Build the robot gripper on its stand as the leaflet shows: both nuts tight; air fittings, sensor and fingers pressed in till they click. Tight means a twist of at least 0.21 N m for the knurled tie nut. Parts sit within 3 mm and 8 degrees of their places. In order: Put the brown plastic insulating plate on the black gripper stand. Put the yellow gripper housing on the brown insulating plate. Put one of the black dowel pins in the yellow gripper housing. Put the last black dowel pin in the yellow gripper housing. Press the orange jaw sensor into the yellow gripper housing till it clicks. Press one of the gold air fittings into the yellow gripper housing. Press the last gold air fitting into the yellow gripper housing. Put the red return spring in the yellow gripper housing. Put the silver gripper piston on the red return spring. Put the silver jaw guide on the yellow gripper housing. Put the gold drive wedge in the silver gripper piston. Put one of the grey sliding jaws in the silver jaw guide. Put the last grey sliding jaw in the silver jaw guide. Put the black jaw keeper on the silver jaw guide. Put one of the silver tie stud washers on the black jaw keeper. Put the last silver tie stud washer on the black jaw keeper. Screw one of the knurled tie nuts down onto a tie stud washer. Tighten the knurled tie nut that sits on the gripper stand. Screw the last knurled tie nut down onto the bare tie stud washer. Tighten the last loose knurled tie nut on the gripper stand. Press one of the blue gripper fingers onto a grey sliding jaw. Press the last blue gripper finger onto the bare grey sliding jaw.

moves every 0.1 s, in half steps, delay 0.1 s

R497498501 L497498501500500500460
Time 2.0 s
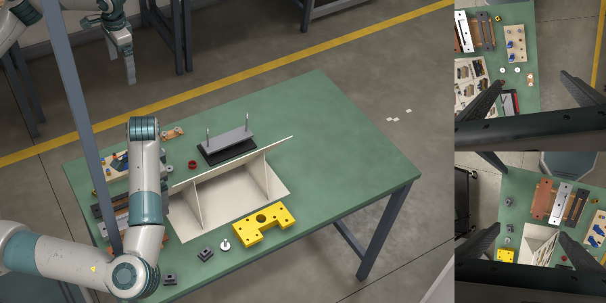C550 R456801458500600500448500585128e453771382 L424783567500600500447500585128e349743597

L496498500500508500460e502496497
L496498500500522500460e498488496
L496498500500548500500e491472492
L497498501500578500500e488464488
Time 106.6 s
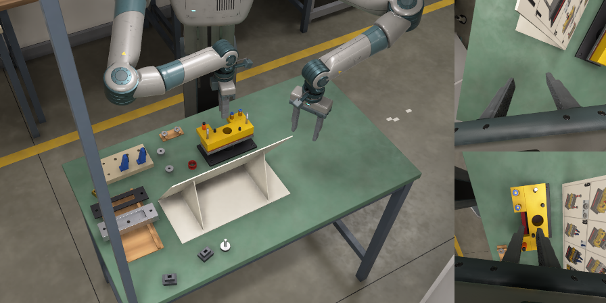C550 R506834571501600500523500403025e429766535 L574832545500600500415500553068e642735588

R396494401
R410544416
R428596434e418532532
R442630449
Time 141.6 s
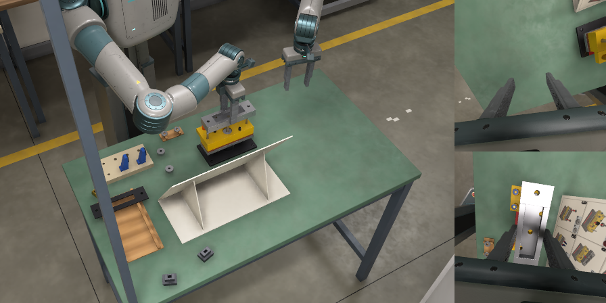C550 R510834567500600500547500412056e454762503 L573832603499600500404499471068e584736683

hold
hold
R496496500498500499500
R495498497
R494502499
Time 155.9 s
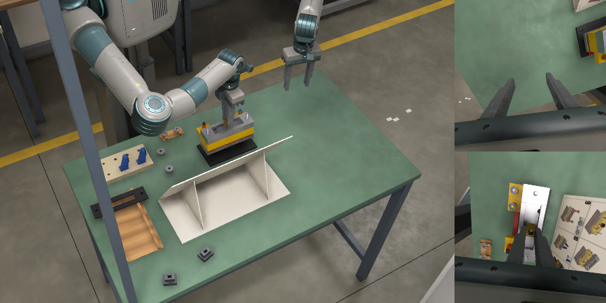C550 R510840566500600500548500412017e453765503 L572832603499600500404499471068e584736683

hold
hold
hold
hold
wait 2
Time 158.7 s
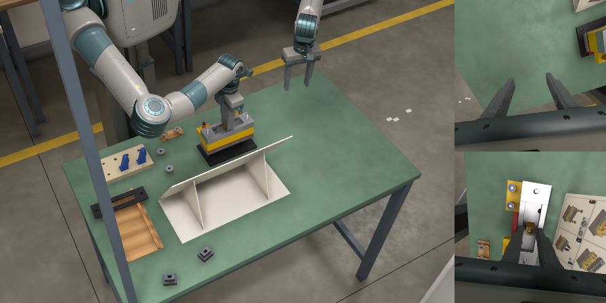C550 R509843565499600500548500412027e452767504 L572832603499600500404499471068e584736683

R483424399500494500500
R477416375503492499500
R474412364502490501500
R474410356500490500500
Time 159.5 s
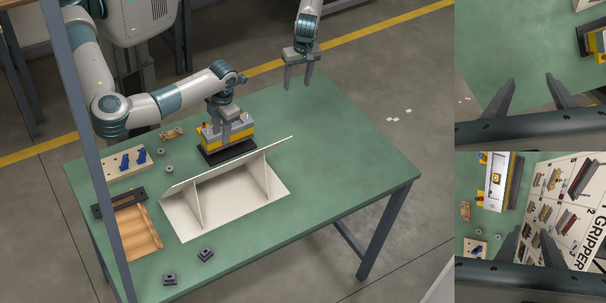C550 R503817525500600500556500417041e430748485 L572832603499600500404499471068e584736683

R473420351499490502500
R474434345497490501500e442454480
R473450339497490501500e445464483
R470462335498488499500e454474487
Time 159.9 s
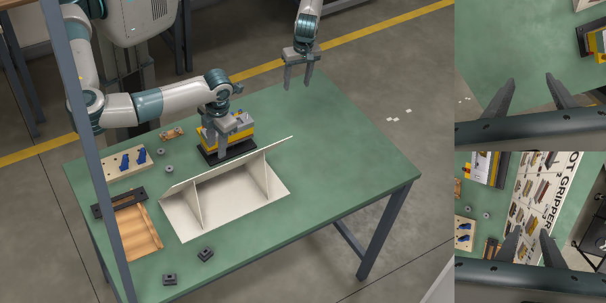C550 R500805503499600500561501420041e418739480 L572832603499600500404499471068e584736683

R471492343500488500500e466494491
R473536358500490500500
R476584381498492499500
R480620402497494501500
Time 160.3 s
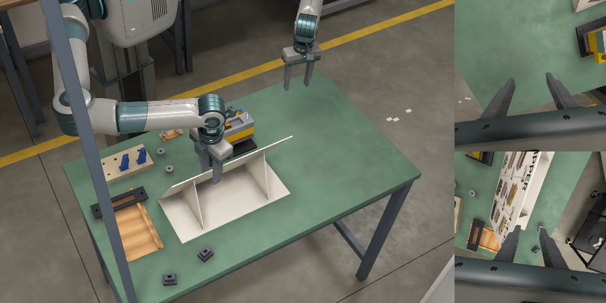C550 R496805475499600501566501425041e411737478 L572832603499600500404499471068e584736683

R484644418497494501500
R485654428
R488660439497496498500
R489664452497496498500
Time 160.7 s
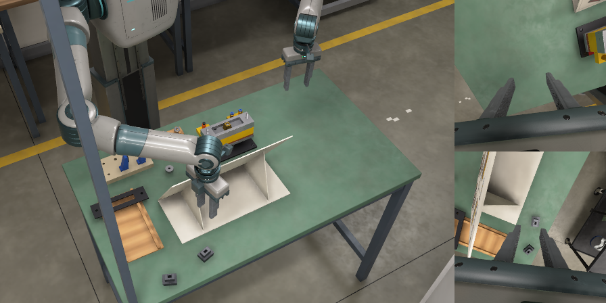C550 R493827460498600501568502427041e411747479 L572832603499600500404499471068e584736683

R489664463
R491658472
R493636480498498499500
R496602488
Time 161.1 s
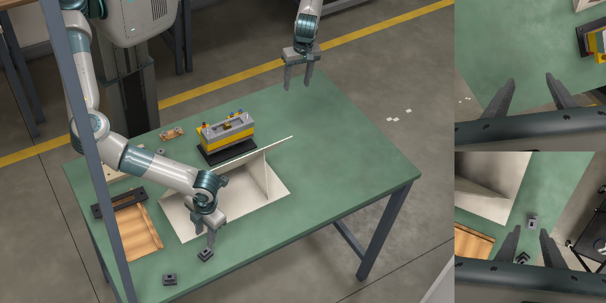C550 R492853454499600501569502428041e415761482 L572831603499600500404499471068e584736683

R497564493
R498532499
R499512502
hold
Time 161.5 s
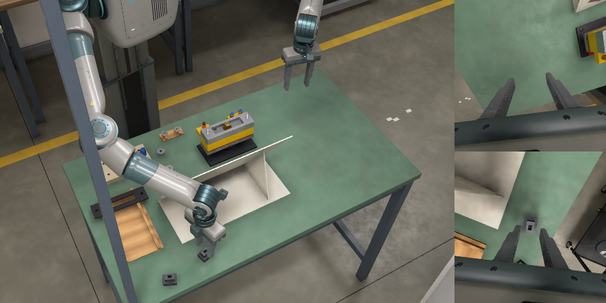C550 R492864452499600501570501428041e418768485 L572832603499600500404499471068e584736683

hold
hold
R498508503
R498518503499498497500
R498528503
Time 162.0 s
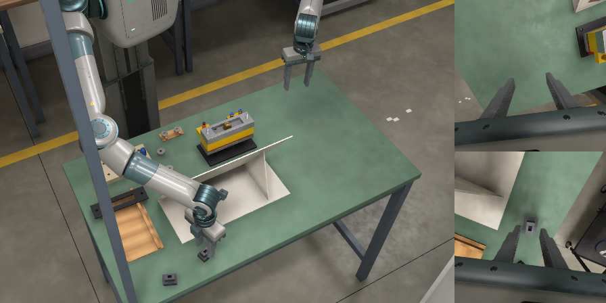C550 R492865452499600500570501428041e419769486 L572832603499600500404499471068e584736683

R498532503
R499526502
R499518502
hold
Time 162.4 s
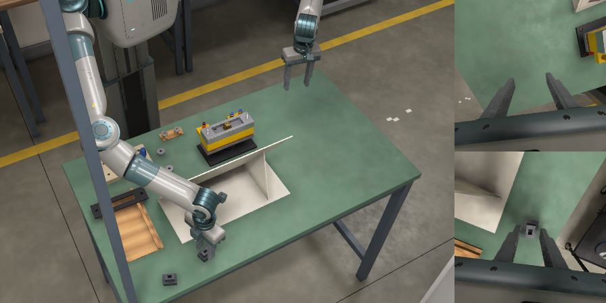C550 R492869453500600500570500429041e419771487 L572832603499600500404499471068e584736683

hold
hold
R496498502500500500460
R496498502500500500460
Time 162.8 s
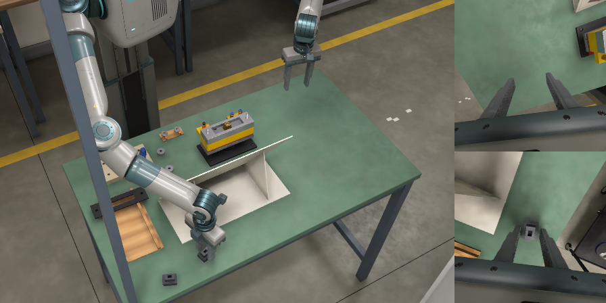C550 R492871453500600500570500429041e420772487 L572832603499600500404499471068e584736683

R497498501500500500468
R497498501
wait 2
R497484501
R497464501
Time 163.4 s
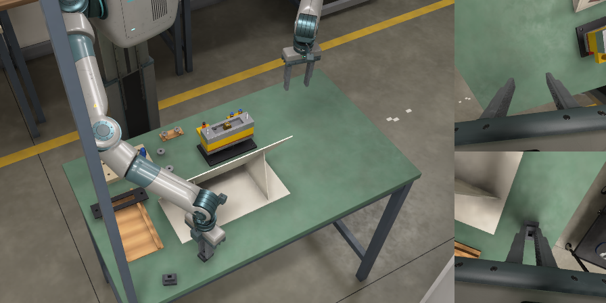C550 R492871453500600500570500429019e420772487 L572832603499600500404499471068e584736683

R497432501
R496408502
R496408502
R496426502
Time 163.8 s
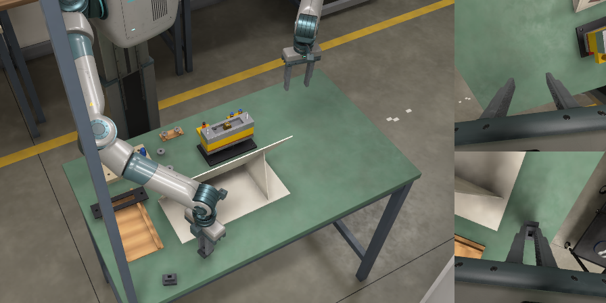C550 R492863453500600500570500429019e417768485 L572832603499600500404499471068e584736683

R497456501
hold
R499490502
hold
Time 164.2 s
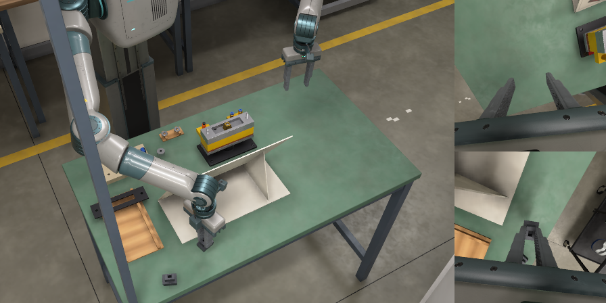C550 R492854453500600500570500429019e415763483 L572831603499600500404499471068e584736683

hold
hold
hold
R497482505
R498462511
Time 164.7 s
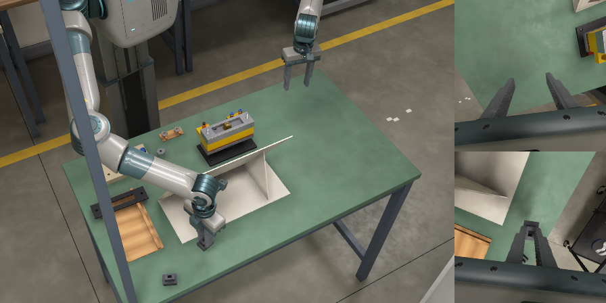C550 R492854453500600500570500429019e415763483 L572831603499600500404499471068e584736683

R500426523498502499500
R500394535
R501366549499504497500
R503352562501504498500e478422482
